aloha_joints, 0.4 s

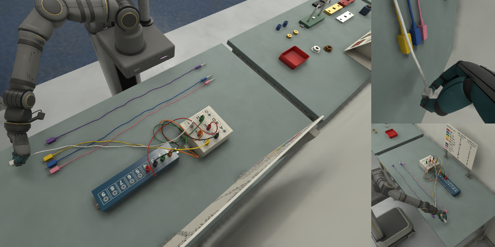R joints 101 69 52 71 -57 9 -56, 323 -603 52, -3 -70 -71, 100 -4 -1, 5, tips 13 28 104, 13 53 105, 5 38 52. Torso joints 578. Base. Camera 804 -329 747, -33 36 -87, 62 78 10
[1.756, 1.209, 0.902, 1.242, -0.993, 0.160, -0.985, 0.07, 0.013, 0.028, 0.104, 0.013, 0.053, 0.105, 0.005, 0.038, 0.052, 0.578, 0.000, 0.000, 0.000]

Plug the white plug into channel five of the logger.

[1.722, 1.191, 1.013, 1.175, -0.949, 0.416, -0.849, 0.00, 0.014, 0.035, 0.102, 0.014, 0.045, 0.103, 0.005, 0.038, 0.052, 0.580, 0.000, 0.000, 0.000]
